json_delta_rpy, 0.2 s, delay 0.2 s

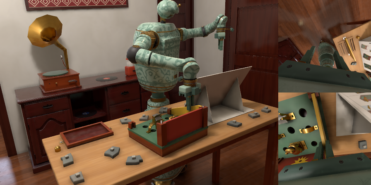R 444 -493 125, 0 1 -100, 38 93 1, 9. L 390 322 323, 0 0 -100, 37 -93 0, 62. Base. Camera 835 -1567 555, -52 81 -29, 85 52 -6

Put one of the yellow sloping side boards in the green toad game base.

{"right": {"position": {"x": 0.6, "y": 0.0, "z": -1.0}, "grip": 0.00}}
